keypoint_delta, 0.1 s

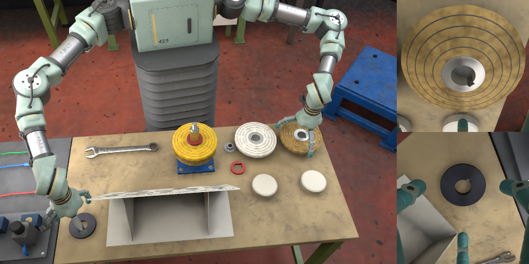R -385 1054 442, 0 100 0, -57 0 82, 106, tips 0 -61 147, 53 30 147, -53 30 147. L 406 1090 793, 0 100 0, 80 0 60, 142, tips 0 98 136, 85 -49 136, -85 -49 137. Base. Camera 1936, 0 80 59, 100 0 0

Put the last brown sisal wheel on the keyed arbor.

R500500500502499497497500504t500500500i500500500m500500500 L500505501499500499499500499t500500500i500500500m500500500
